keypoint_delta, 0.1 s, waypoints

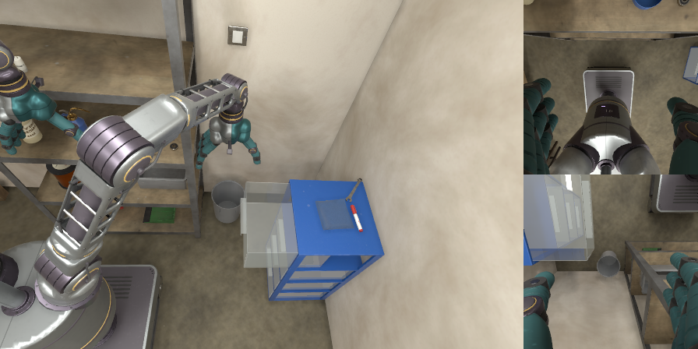R -16 937 743, 0 100 0, -100 0 -5, 202, tips 0 -119 232, 37 116 235, 0 116 235, -37 116 235. L -638 856 686, 0 100 0, 100 0 5, 202, tips 0 120 232, 37 -117 234, 0 -117 234, -37 -117 234. Camera 2049, 10 81 58, 99 -13 0

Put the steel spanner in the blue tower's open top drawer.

R500509500499500500499501500 L501509500499500500499500500
